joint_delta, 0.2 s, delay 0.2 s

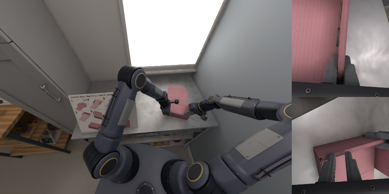R joints 28 38 18 103 -6 41 -7, 460 -210 82, 2 45 -89, 4 89 45, 16. L joints -26 62 -5 91 21 27 92, 464 -93 29, -2 -43 -90, -100 4 0, 9. Torso joints 573. Base. Head 12 52. Camera 47 15 740, 60 13 -79, 21 -98 0

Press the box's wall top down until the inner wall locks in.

R501520494496495485496500 L498505497498499499502499
